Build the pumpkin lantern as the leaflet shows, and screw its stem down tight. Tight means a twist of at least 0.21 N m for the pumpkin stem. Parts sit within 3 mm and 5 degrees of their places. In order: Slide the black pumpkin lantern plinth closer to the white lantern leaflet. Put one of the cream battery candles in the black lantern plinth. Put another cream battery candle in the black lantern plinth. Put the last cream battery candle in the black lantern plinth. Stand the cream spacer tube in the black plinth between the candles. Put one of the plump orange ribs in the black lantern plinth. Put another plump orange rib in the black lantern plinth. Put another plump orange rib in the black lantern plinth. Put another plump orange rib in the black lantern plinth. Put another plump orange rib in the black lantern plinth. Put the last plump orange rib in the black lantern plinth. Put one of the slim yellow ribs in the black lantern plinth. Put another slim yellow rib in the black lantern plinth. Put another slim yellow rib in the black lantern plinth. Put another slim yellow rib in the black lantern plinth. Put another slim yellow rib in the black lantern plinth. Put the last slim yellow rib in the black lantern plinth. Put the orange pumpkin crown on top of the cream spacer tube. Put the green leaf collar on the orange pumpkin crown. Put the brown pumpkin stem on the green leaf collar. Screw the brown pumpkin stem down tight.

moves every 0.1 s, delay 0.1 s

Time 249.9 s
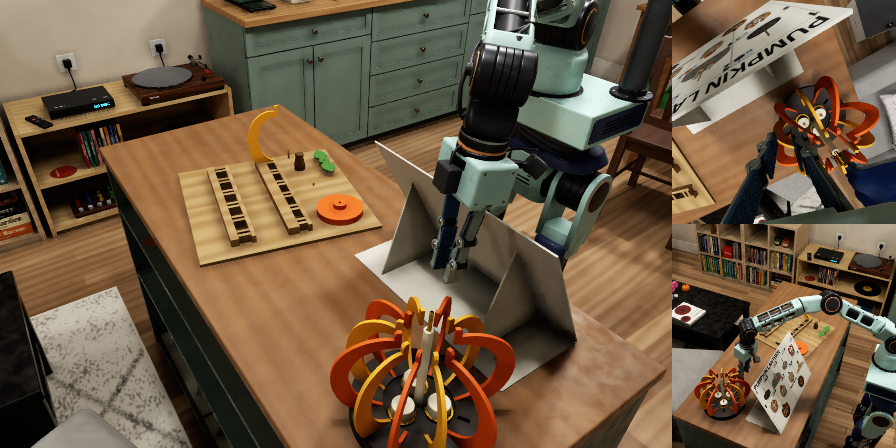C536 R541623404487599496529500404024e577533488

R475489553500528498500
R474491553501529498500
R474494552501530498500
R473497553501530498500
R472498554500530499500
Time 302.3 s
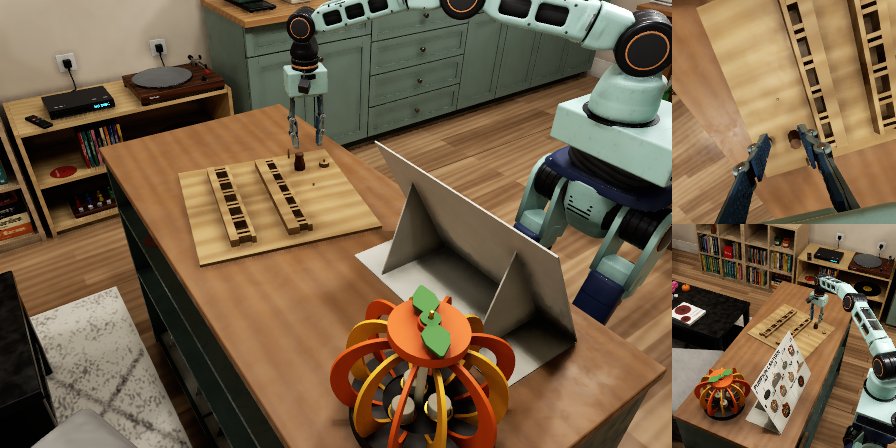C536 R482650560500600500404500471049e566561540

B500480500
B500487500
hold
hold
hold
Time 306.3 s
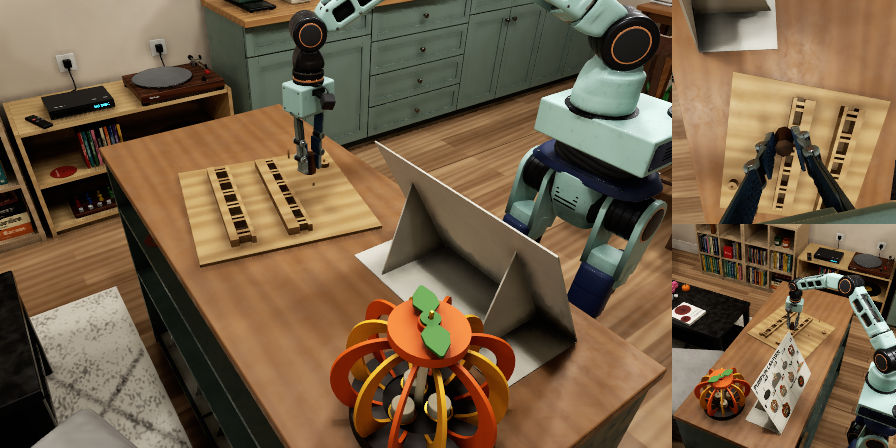C536 R487639508499600499432498427027e566533526

R509476447500486499500
R509476448500486500500
R509478452499488500500
R507483464499491500500
R504489476499494500500
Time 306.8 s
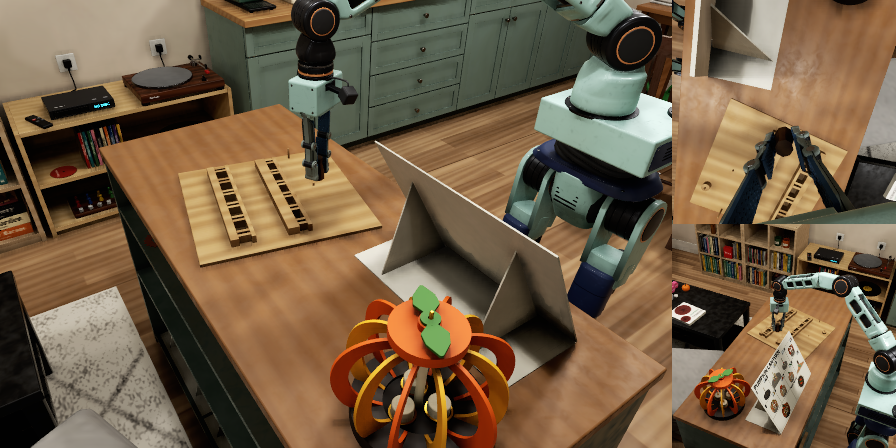C536 R492626479499600498453498412027e569528514

R501495488499497500500
hold
R500500501
R500500501500500500500
hold
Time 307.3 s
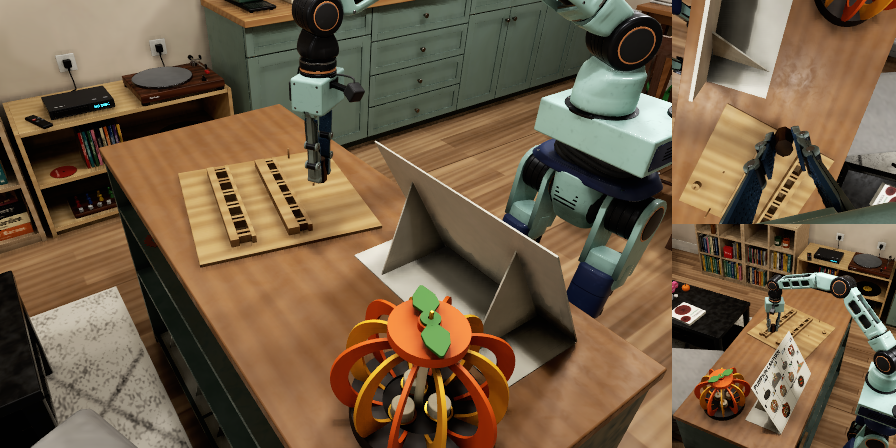C536 R493624473499600497458497409027e569528511

B500503500
B500508500
B500513500
B500517500
B500522500
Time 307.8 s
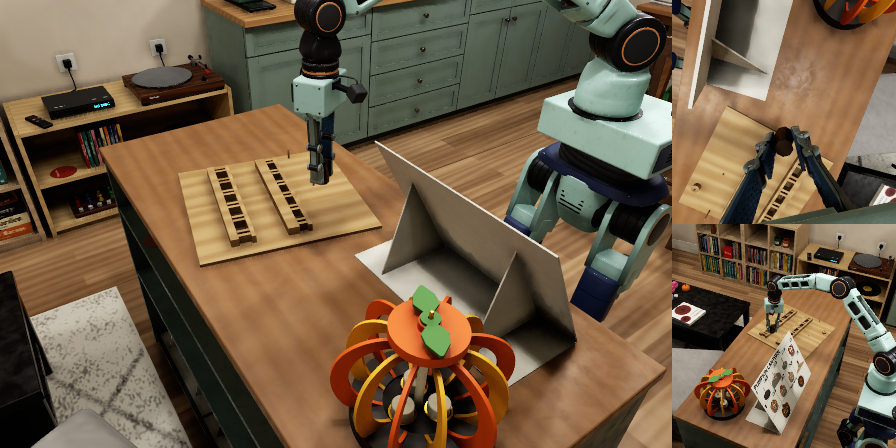C536 R495624470500600497458497409027e571528509

B500526500
B500530500
B500532500
B500535500
B500536500
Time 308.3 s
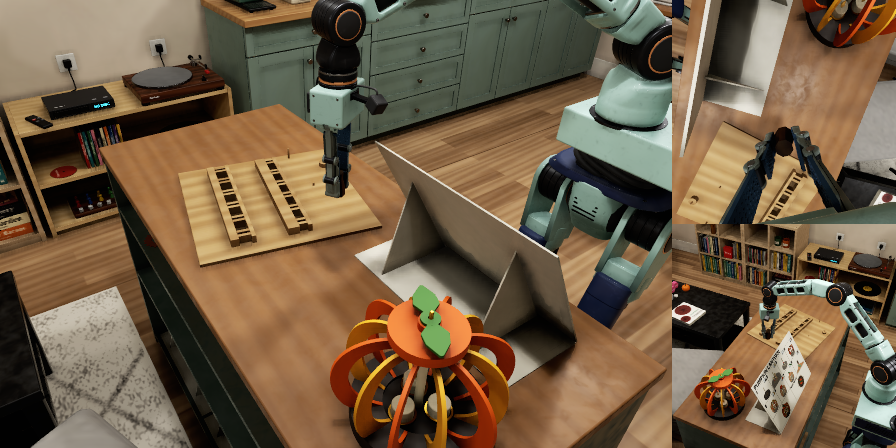C536 R503624458499600497458497409027e579528496

B500537500
B500536500
B500536500
B500535500
B500533500
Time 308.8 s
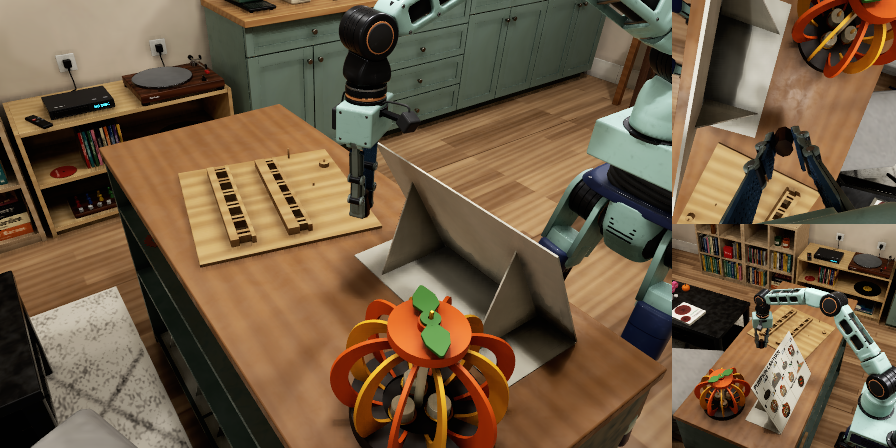C536 R513624442499600497458497409027e590528480

B500529500
B500526500
B500522500
B500517500
B500512500
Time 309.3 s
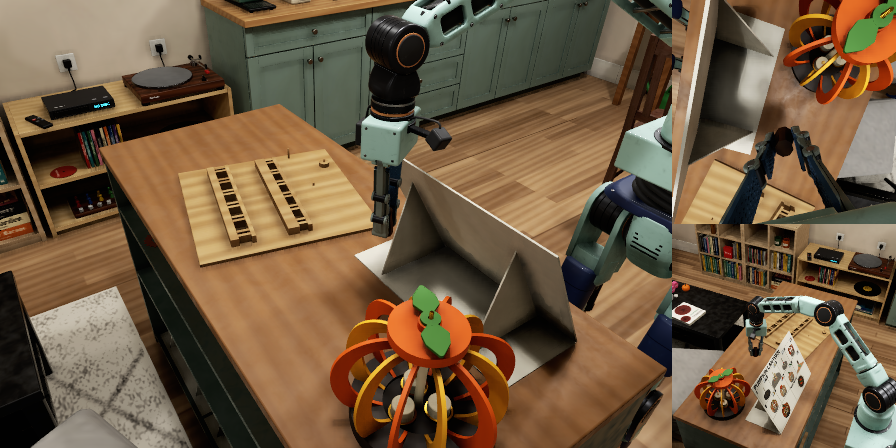C536 R522624428499600497458497409027e598528467

B500507500
hold
hold
R501497491500497500500
R504493480500494500500
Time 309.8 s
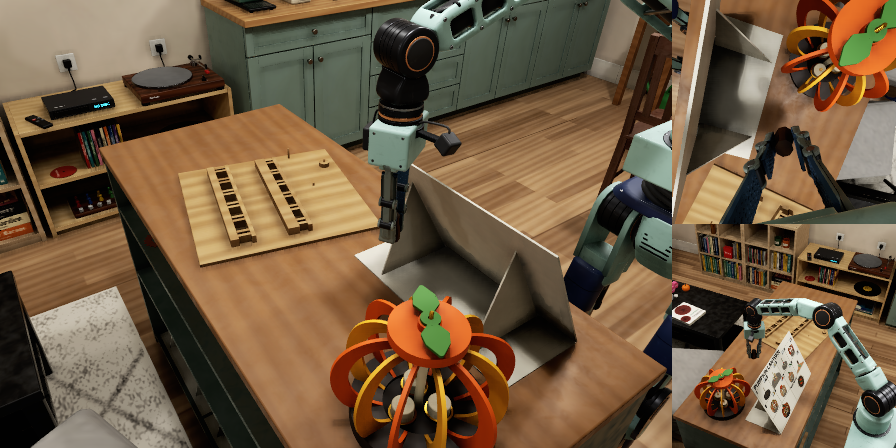C536 R524624426499600497458497409027e600528464

R506489467500491500500
R508485459500488500500
R509484453500486500500
R509485449500485500500
R509487448500485500500
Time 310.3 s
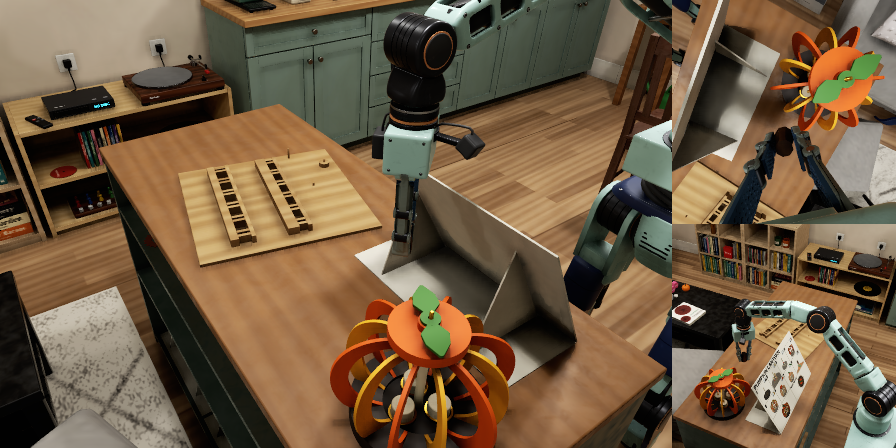C536 R527617408500600497476497403027e600530455

R509490449500485499500
R509495454500486499500
R507501463501487500500
R506505472501490500500
R504507481501493500500
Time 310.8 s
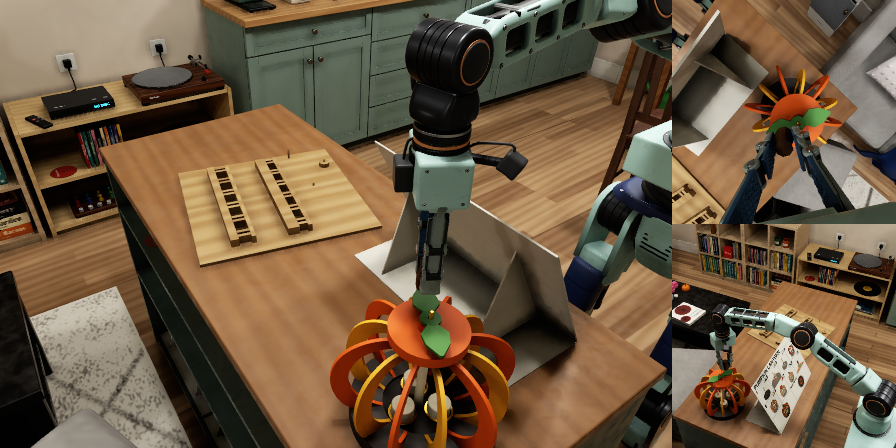C536 R532613382502600499503499400027e600543436

R501505491500496501500
hold
hold
hold
R499502499
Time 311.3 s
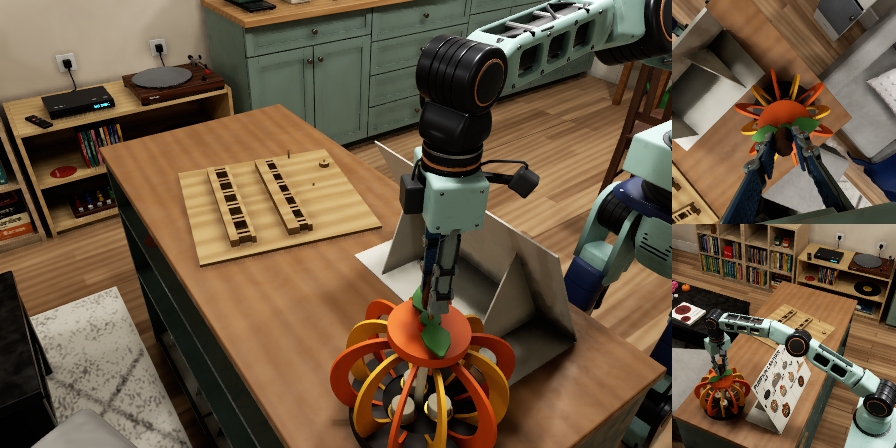C536 R533615377501600499509499400027e601547432

R499503498
R499502498501500500500
hold
hold
hold
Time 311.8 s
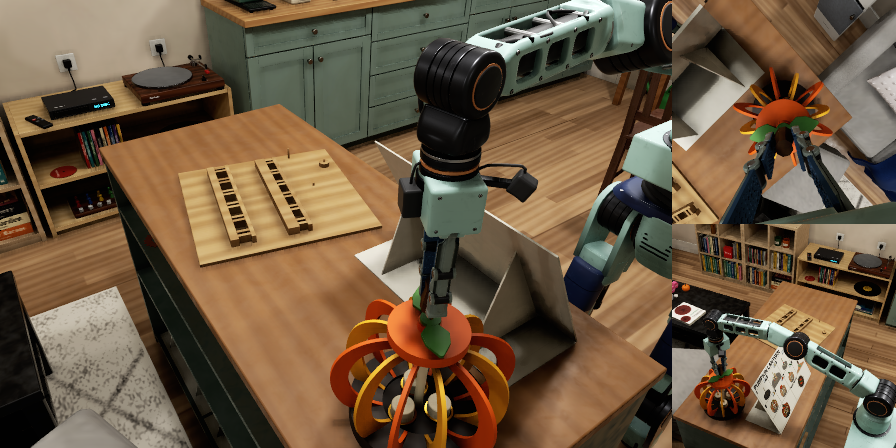C536 R532616376501600500509500400027e601550430

R500500500
hold
R500501500
R500502500500500499500
R500503500
R501503499
R501503500
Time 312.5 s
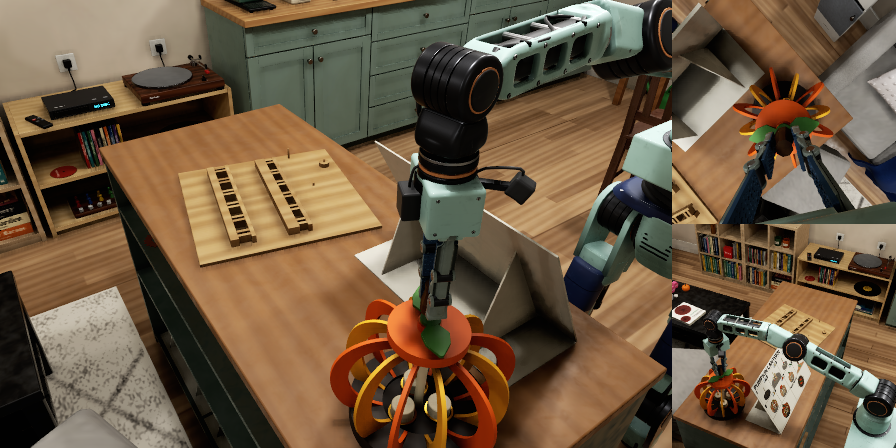C536 R532617376502600500509500400027e601551429

R500503500
R499505500
R500504500
R500503500
R500502500
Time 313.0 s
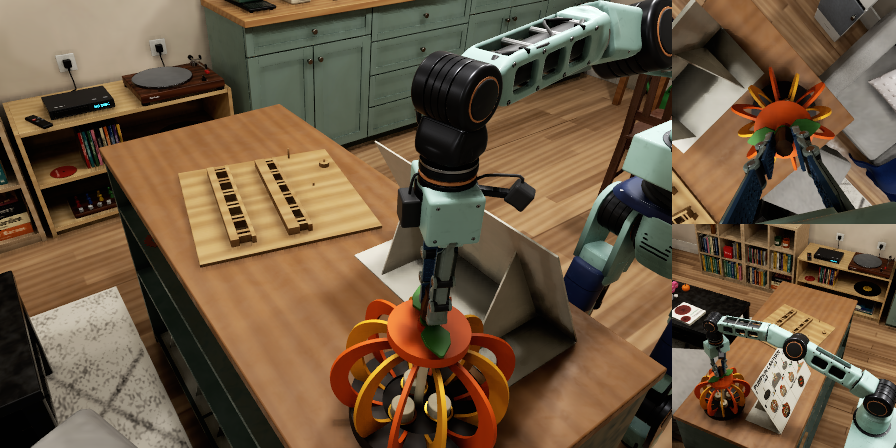C536 R532619376502600500509500400027e601551430

R500503500
R499502501
R499503501
R499504500
R500500500
hold
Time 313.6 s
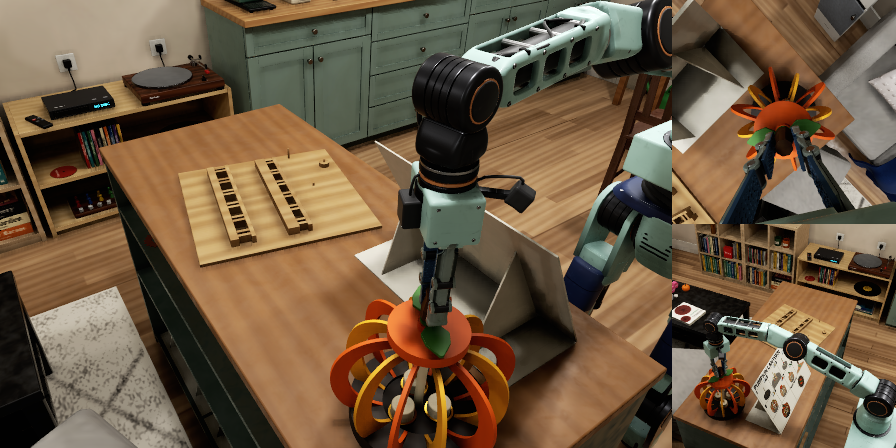C536 R533619376502600500509500400027e601551430

hold
hold
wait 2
R500500500500524500500
R500500500500549500500
R500500500500558500500
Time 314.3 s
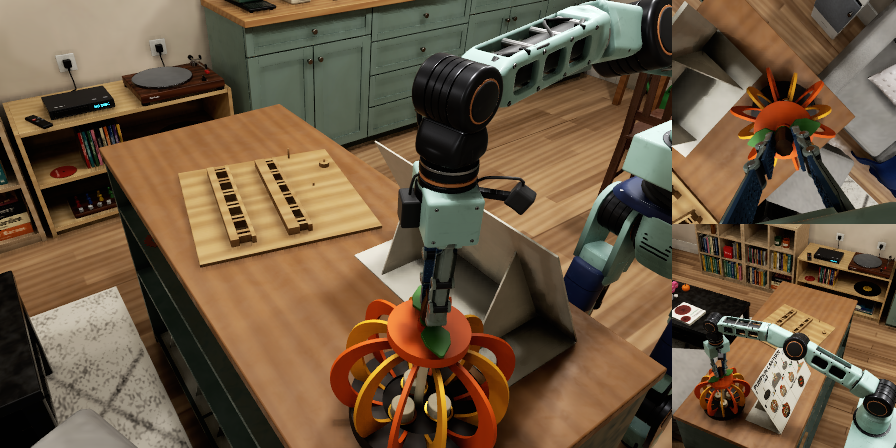C536 R533619376502600500496500400027e601550430

R499500500500558500500
R499500500500558499500
R499500500500558499500
R499500500501559499500
R499500500501559499500
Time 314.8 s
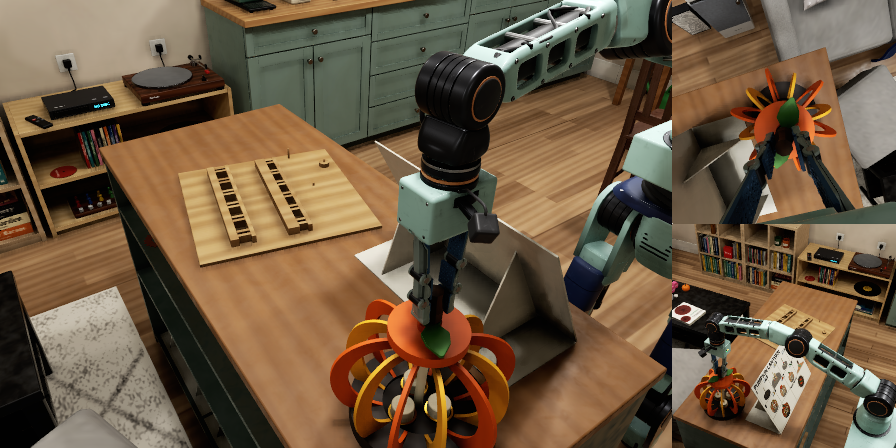C536 R532619376500600497410499457027e602545431

R499500500501558500500
R499501501501559500500
R499501501500559499500
R499501501500559499500
R499501501500559499500
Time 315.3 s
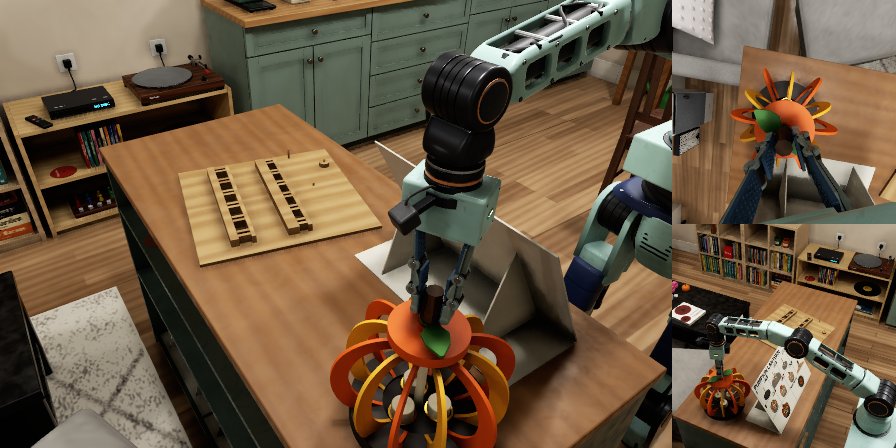C536 R532619376498600499420500561027e604543429

R500501501500559499500
R500501501501559499500
R500501501501559499500
R500501501500558500500
R500501501501558500500
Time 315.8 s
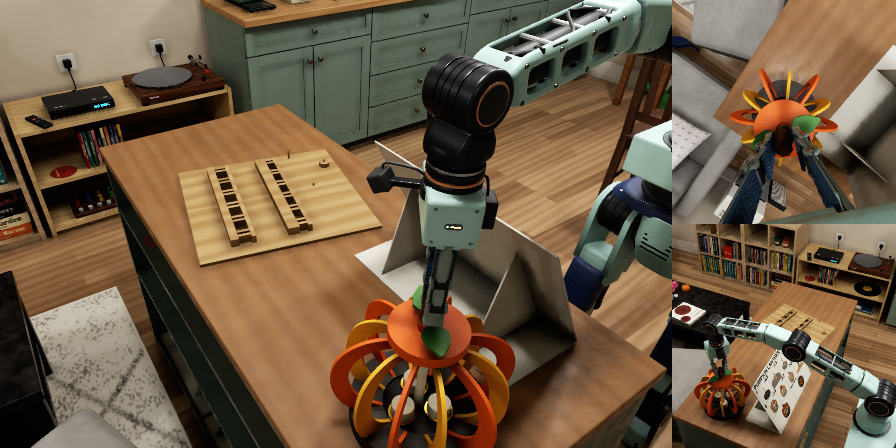C536 R532619376499600501519500598027e606545426

R500501501501559499500
R501501501501559499500
R501501501501559500500
R501501500501559500500
R501501500501557499500
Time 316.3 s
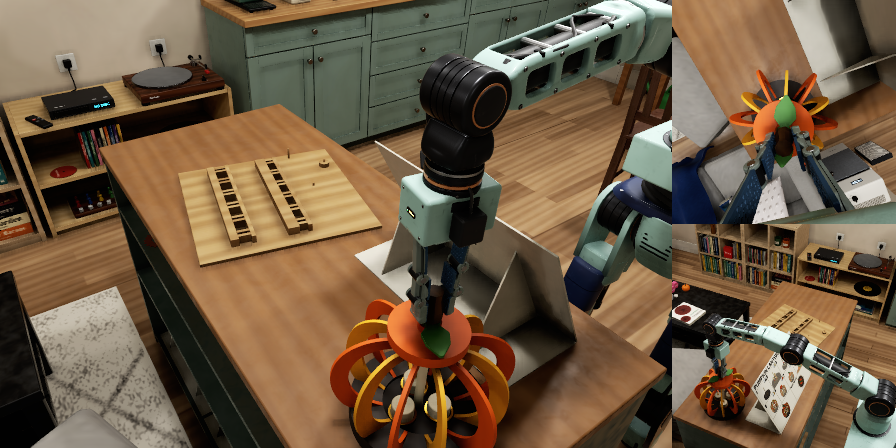C536 R532619376500600502596500528027e606547423

R501501500500558499500
R501501500500559499500
R501501500500554499500
R501501500500534499500
hold
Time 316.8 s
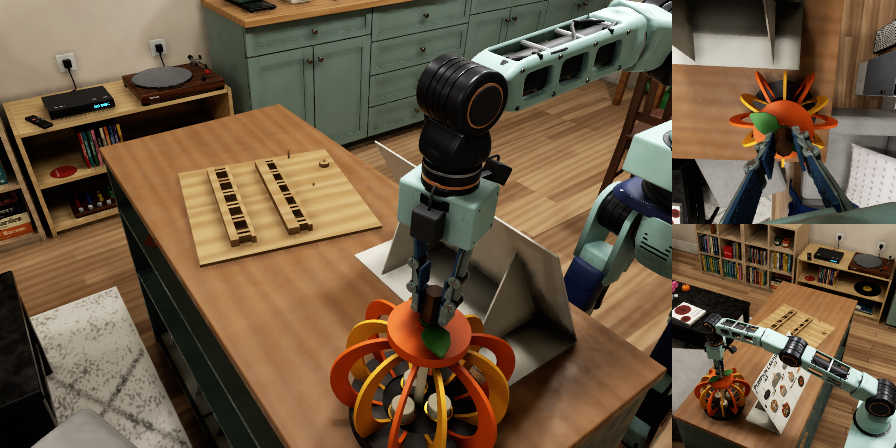C536 R532619376501600501571500430027e607549422

hold
hold
R500501500500500499515
R500501500500500499511
hold
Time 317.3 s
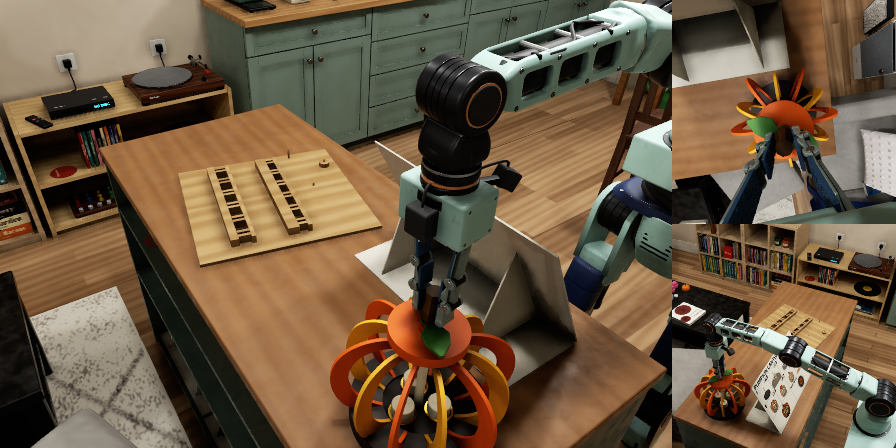C536 R532619376501600501563500422027e606550422

hold
hold
R500500500
hold
hold
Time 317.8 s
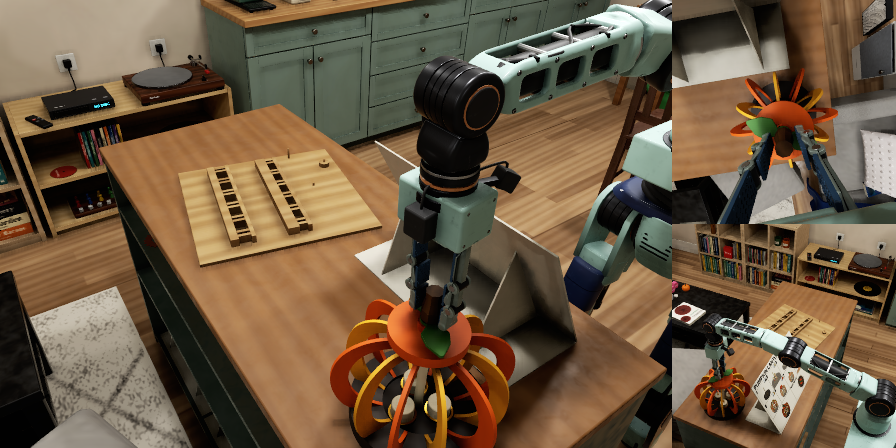C536 R533620376502600501563500422039e606550422

R500500500500488500500
R500500500500465501500
R500500500499449501500
R500499499499445500500
R499500500500443500500
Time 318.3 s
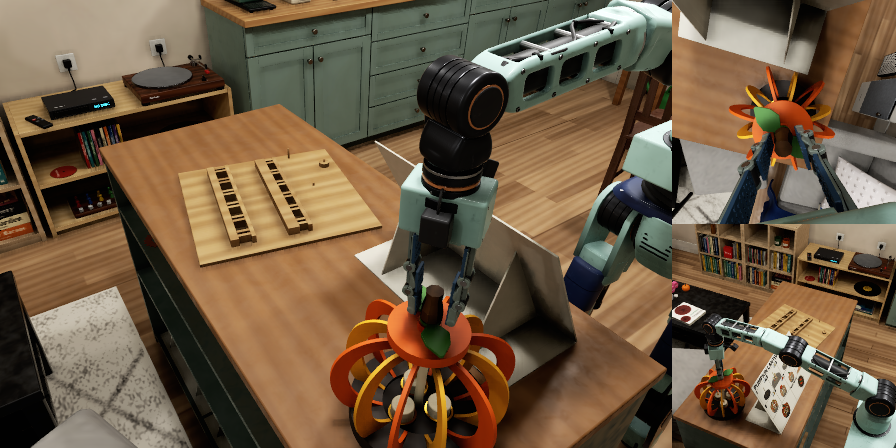C536 R533619376501600501594500466039e606549422

R499500500500443501500
R500500501499443501500
R501499501499444500500
R500500500500444500500
R500500500500445500500
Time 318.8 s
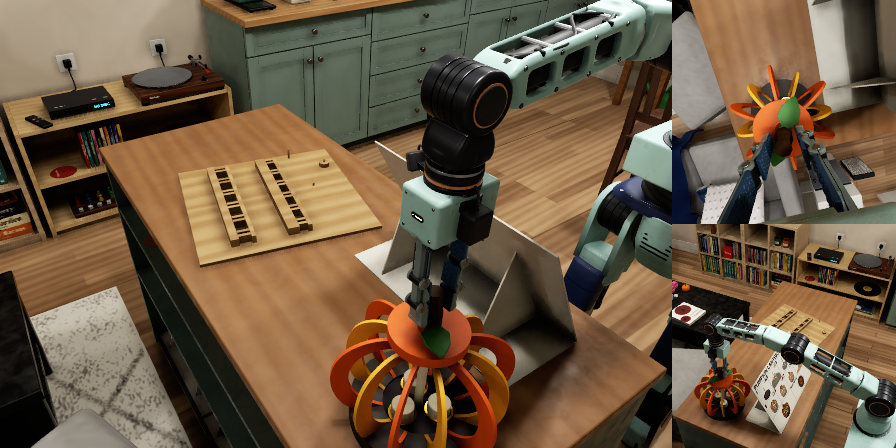C536 R533619377499600501576500565039e606546424

R500500500500444500500
R500499500499444500500
R500500500499444500500
R500500500500443501500
R500500500500445501500
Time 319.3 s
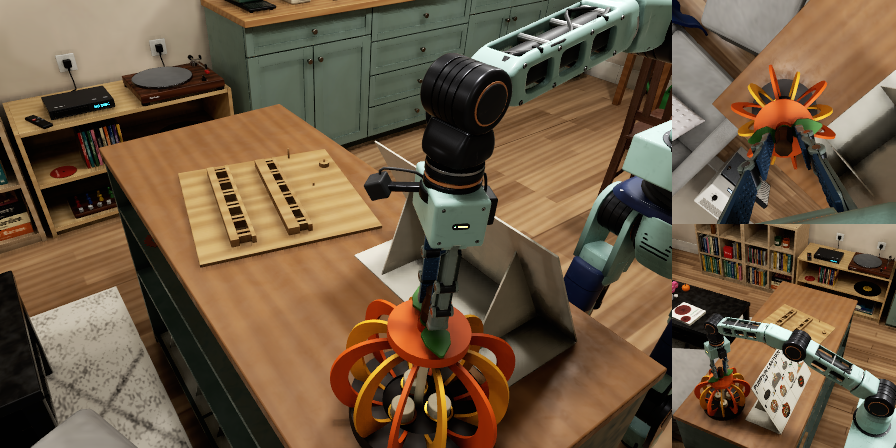C536 R533619376499600500480500598039e605544426

R500500500500444500500
R500500501500443500500
R500500500500444500500
R500500500500444500500
R500501500500444500500
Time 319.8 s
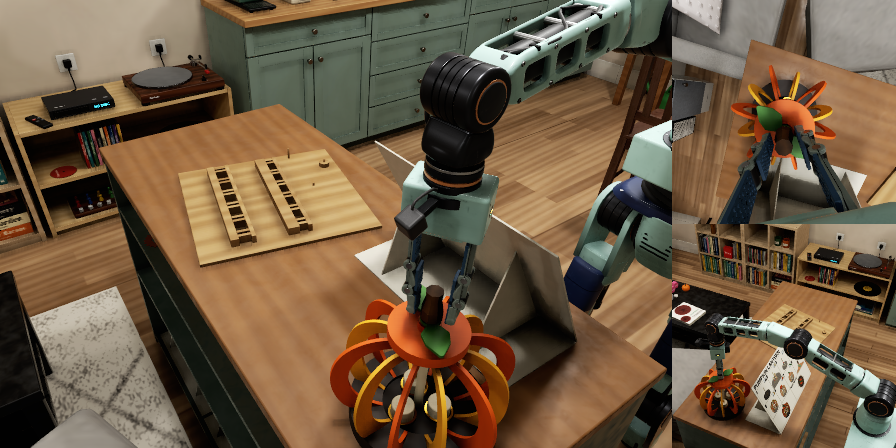C536 R533619376499600499405500532039e604544428

R500501500500444500500
R500500500500443501500
R500499501500444501500
R500499501500444500500
R500500500500443500500
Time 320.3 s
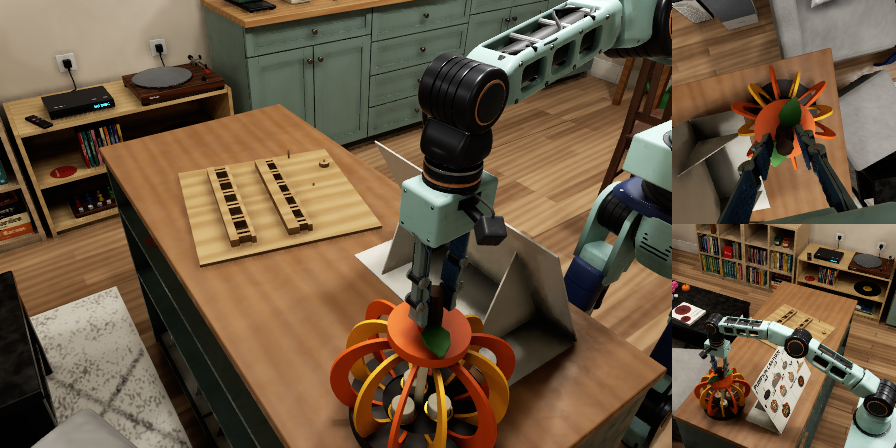C536 R533619377500600500426500433039e603545430

R499501499499444500500
R500500500499456501461
R500500501500479501500
hold
hold
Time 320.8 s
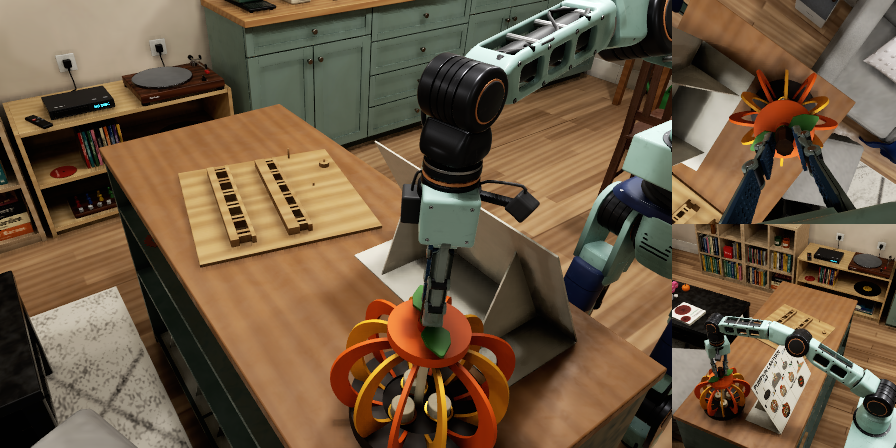C536 R532619376500600499488499401029e601546431

hold
hold
hold
hold
R501500501500524499500
R501500501500548499500
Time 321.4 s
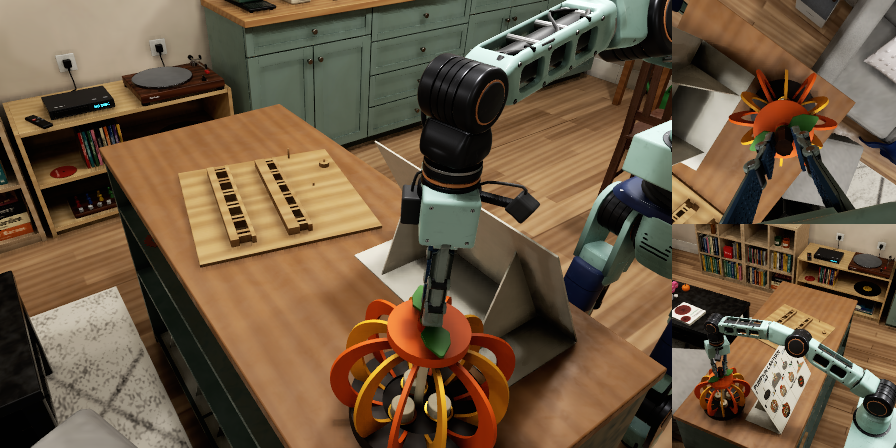C536 R532619376500600499484499401027e602546431

R501500501501557499500
R500500501501558499500e501502499
R500500501501558499500
R500501501500558499500
R500501501500558499500
